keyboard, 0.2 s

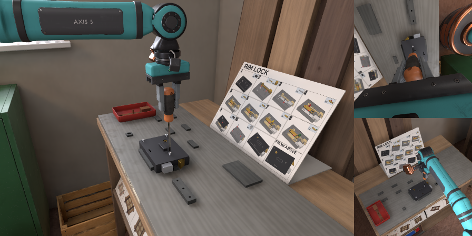R -24 262 678, 1 100 0, -89 1 -46, 33. Camera 478, 0 41 91, 100 0 0

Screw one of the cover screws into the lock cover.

> d2 s1 q23 x10
